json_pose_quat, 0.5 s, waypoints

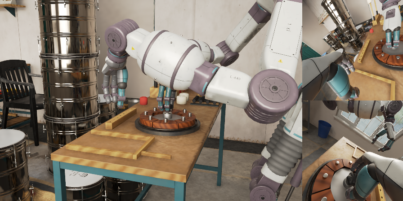R 468 96 91, 2 -1 -100, 5 100 -1, 63, tips 21 17 153, 34 100 154, 9 100 154. L 571 385 165, 0 0 -100, -76 64 0, 57, tips 21 -19 153, 34 -96 155, 9 -97 155. Camera 103 1283 390, 34 -91 -22, -94 -35 1
{"right": {"position": [0.468, 0.096, 0.091], "rotation": [0.008, 0.023, 1.000, -0.003], "gripper": 0.063, "thumb": [0.021, 0.017, 0.153], "index": [0.034, 0.100, 0.154], "middle": [0.009, 0.100, 0.154]}, "left": {"position": [0.571, 0.385, 0.165], "rotation": [0.002, -0.421, 0.907, 0.001], "gripper": 0.057, "thumb": [0.021, -0.019, 0.153], "index": [0.034, -0.096, 0.155], "middle": [0.009, -0.097, 0.155]}}

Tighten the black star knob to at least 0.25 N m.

{"right": {"position": [0.471, 0.097, 0.092], "rotation": [0.001, -0.344, 0.939, -0.001], "index": [0.034, 0.101, 0.154]}, "left": {"position": [0.571, 0.386, 0.165], "rotation": [0.001, -0.421, 0.907, 0.000], "gripper": 0.056}}
